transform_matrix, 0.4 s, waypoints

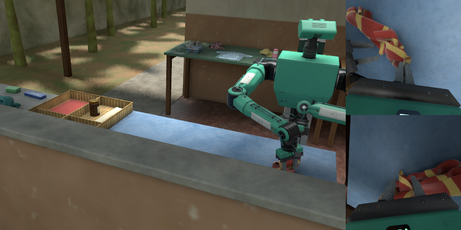R 675 18 50, -14 17 -98, 60 -77 -22, 41. L 535 24 87, 37 0 -93, -92 11 -37, 3. Base. Camera 2089 16 903, -84 -35 -41, -40 92 2
right matrix: 0.789 0.599 -0.137 0.675 0.614 -0.771 0.170 0.018 -0.003 -0.218 -0.976 0.050; gripper: 0.041
left matrix: -0.102 -0.923 0.372 0.535 -0.994 0.108 -0.004 0.024 -0.037 -0.370 -0.928 0.087; gripper: 0.003
base: 0.000 0.000 0.000

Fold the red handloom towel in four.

right matrix: 0.789 0.611 -0.072 0.672 0.615 -0.783 0.091 0.030 -0.001 -0.116 -0.993 0.036; gripper: 0.037
left matrix: -0.102 -0.922 0.373 0.535 -0.994 0.108 -0.004 0.024 -0.036 -0.371 -0.928 0.087
